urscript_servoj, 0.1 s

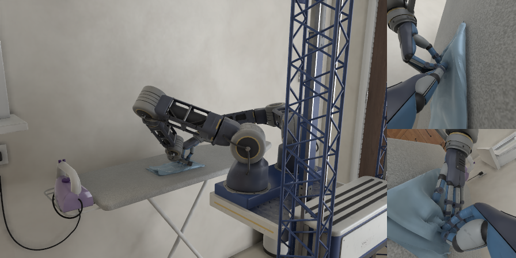R joints 44 92 79 91 -60 38 -52, 761 -20 892, 14 16 -98, 19 96 19, 0, tips 13 37 102, 18 47 104, 4 48 104, -11 46 102. L joints 42 67 50 117 17 -22 -102, 717 78 864, 28 9 -95, -62 78 -11, 25, tips 47 -87 62, 22 -120 82, 4 -129 85, -15 -121 82. Torso joints 601. Camera -619 1012 1498, 76 -60 -25, -62 -79 0
servoj([0.7680, 1.6009, 1.3718, 1.5806, -1.0526, 0.6577, -0.9014]) # right
rq_move(255) # right
set_thumb([0.013, 0.037, 0.102]) # right
set_index([0.018, 0.047, 0.104]) # right
set_middle([0.004, 0.048, 0.104]) # right
set_ring([-0.011, 0.046, 0.102]) # right
servoj([0.7333, 1.1741, 0.8781, 2.0427, 0.2914, -0.3838, -1.7720]) # left
rq_move(177) # left
set_thumb([0.047, -0.087, 0.062]) # left
set_index([0.022, -0.120, 0.082]) # left
set_middle([0.004, -0.129, 0.085]) # left
set_ring([-0.015, -0.121, 0.082]) # left
set_torso([0.601])

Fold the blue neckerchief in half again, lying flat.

servoj([0.7643, 1.5998, 1.3678, 1.5784, -1.0528, 0.6590, -0.8980]) # right
set_thumb([0.014, 0.041, 0.100]) # right
set_index([0.018, 0.044, 0.103]) # right
set_middle([0.004, 0.048, 0.103]) # right
servoj([0.7273, 1.1699, 0.8731, 2.0411, 0.2978, -0.3837, -1.7720]) # left
set_index([0.023, -0.121, 0.077]) # left
set_ring([-0.015, -0.122, 0.082]) # left
